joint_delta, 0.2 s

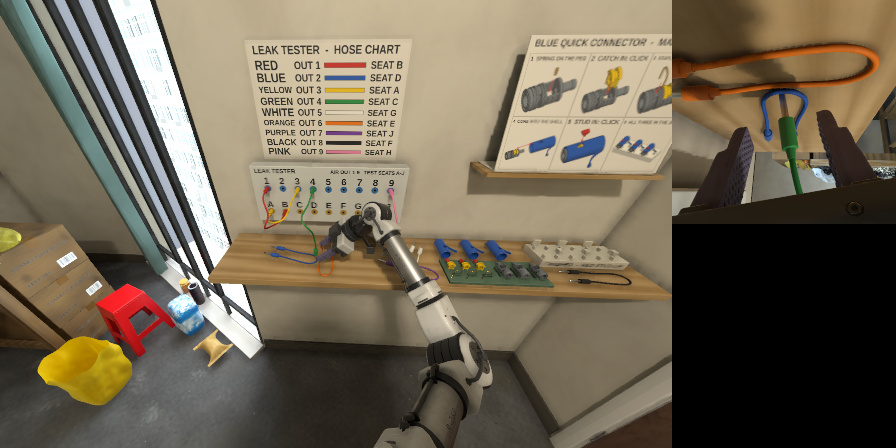R joints 54 66 -60 91 -85 84 124, 825 5 902, 23 67 -71, -97 12 -20, 51. Torso joints 552. Base. Camera 259 -5 1365, 84 -5 -54, -6 -100 0

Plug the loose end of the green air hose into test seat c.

R480503495494499494505460 B500500500
